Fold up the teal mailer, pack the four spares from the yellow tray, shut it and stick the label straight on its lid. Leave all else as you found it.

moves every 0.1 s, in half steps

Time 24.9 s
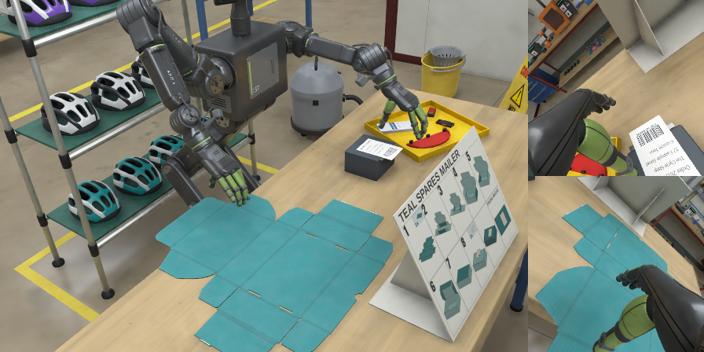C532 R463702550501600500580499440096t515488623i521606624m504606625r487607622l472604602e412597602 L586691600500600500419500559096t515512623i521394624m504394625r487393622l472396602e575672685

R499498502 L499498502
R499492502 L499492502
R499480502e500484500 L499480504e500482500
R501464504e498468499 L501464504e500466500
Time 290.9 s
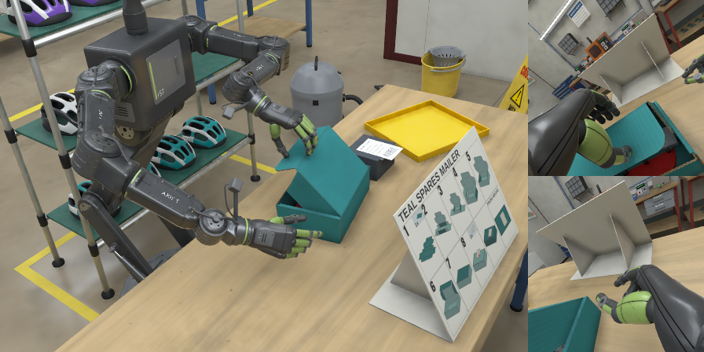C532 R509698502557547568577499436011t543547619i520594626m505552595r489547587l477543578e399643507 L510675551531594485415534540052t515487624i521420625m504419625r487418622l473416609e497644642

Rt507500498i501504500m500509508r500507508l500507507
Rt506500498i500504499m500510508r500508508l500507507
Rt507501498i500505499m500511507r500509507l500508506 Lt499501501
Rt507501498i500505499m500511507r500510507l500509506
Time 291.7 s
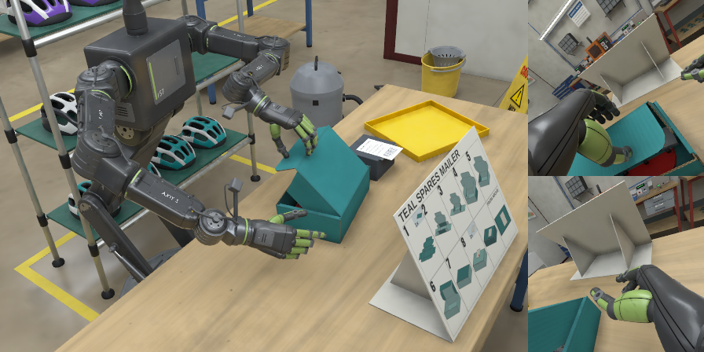C532 R509698502557547567577499436022t557548614i521605624m504564611r488556603l477551591e399643507 L510675551531594485415534540053t515487625i521420625m504419625r487418622l473416609e497644642

Rt506501497m500513505r500512506l500510505
Rt506501497m500514504r500512505l500510504 Lt499501499
Rt506501496m500514503r500512504l500507504
Rt506501496m500512503r500510504l500505503
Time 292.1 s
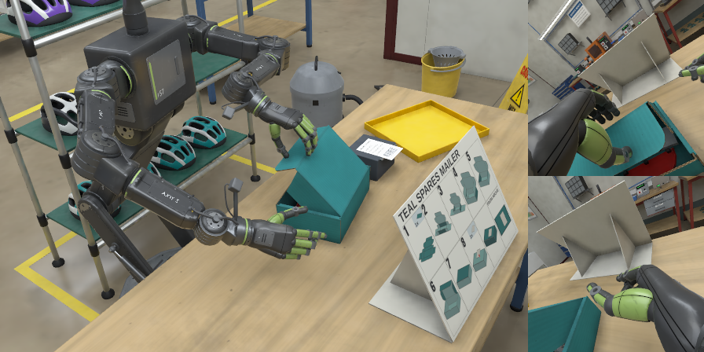C532 R509698502557547567577499436031t565549611i521606624m504584618r488574610l476563597e399643507 L510675551531594485415534540053t515488624i521420625m504419625r487418622l473416609e497644642

Rt508502495m500508503r500506503l500504503
Rt511503492m500506503r500504503l502504503
Rt512504490m500505502r500504503l503504502
Rt512504489m500505502r500504503l504504502
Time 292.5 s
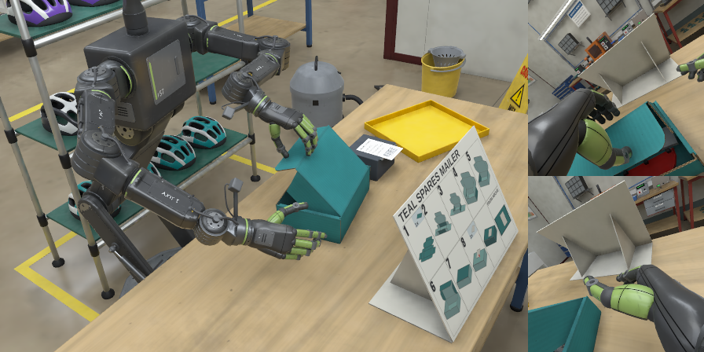C532 R509698502557547568577499436032t577552602i521606624m504593621r488581614l473569602e399643507 L510675551531594485415534540054t515488624i521420625m504419625r487418622l473416609e497644642

Rt511505488m500505502r500504503l504505502
Rt506502494m500503502r500499503l503495502
Rt509506487m500505502r500505502l504496502
Rt508506487m500505502r500506502l504504502 Lt500500501
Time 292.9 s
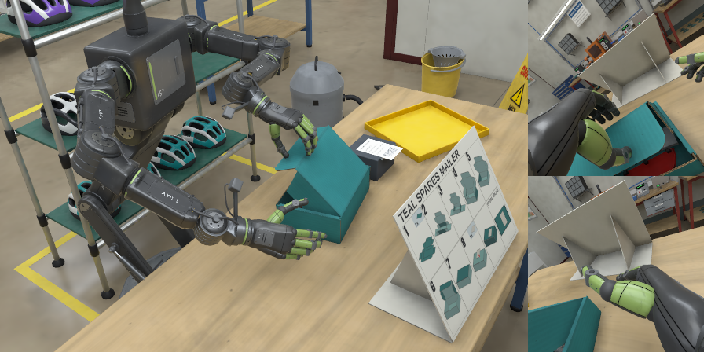C532 R509698502557547568577499436030t587557592i521606624m504598623r488583618l473569604e399643507 L510675551531594485415534540054t515488624i521420625m504419625r487418622l473416609e497644642

Rm500506501r500508501l503511501
Rt504504491m500506501r500506501l503512500
Rt503503493r500505501l503509500
Rr500505501l503506500
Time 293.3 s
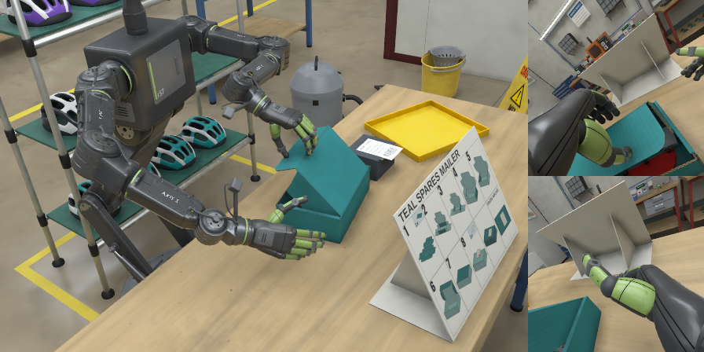C532 R509698502557547567577499436027t596564576i521606624m504606625r488593620l473580606e399643507 L510675551531594485415534540053t515487625i521420625m504419625r487418622l473416609e497644642

Rr500504501l503505500
Rr500504501l503505500
Rr500504501l503505500
Rr500504501l502504500 Lt500500499
Rr500505501l502505500
Rr500505500l502505499
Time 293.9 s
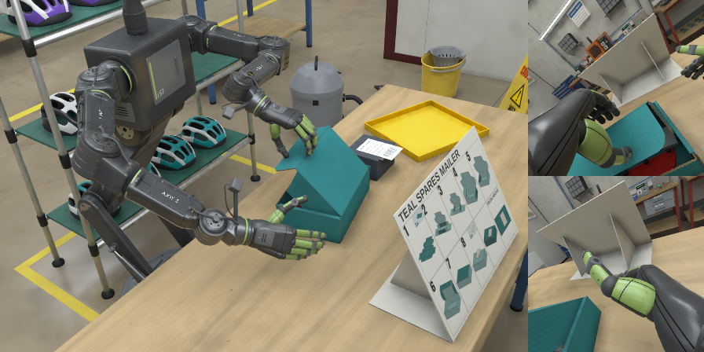C532 R509698502557547567577499436027t597565574i521606624m504606625r488601622l472590607e399643507 L510675551531594485415534540053t515488624i521420625m504419625r487418622l473416609e497644642

R506500506500496500500r499506500l502506499
R535512521499484502500l501507498 Lt500499500
R559524536499474504500l501506498
R564524540499474504500l500508497
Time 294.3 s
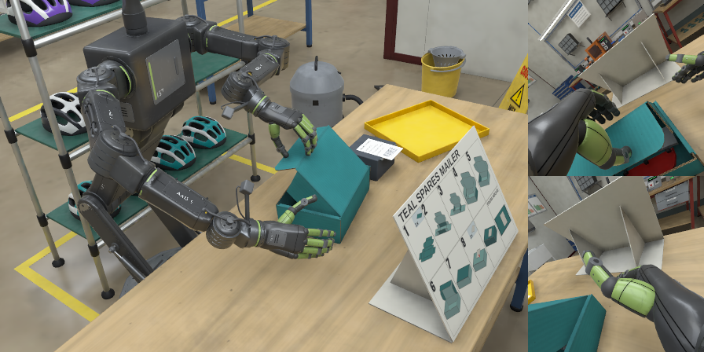C532 R516701506549547573583499445027t597565574i521606624m504606625r487607622l471599605e411645510 L510675551531594485415535540053t515487624i521420625m504419625r487418622l473416609e497644642

R554520534497476503500l500506497
R545516535497480503500
R533516546499488502500
R525514555500494500500t499500501 Lt500499501
